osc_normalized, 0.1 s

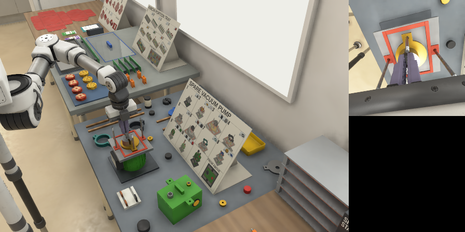R 569 -6 179, 1 0 -100, 100 0 1, 5. Base. Camera 314 -945 953, 36 71 -60, 88 -48 -3

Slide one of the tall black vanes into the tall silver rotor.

[-0.003, -0.008, -0.013, 0.000, 0.000, 0.000, 1.00, 0.000, 0.000, 0.000]
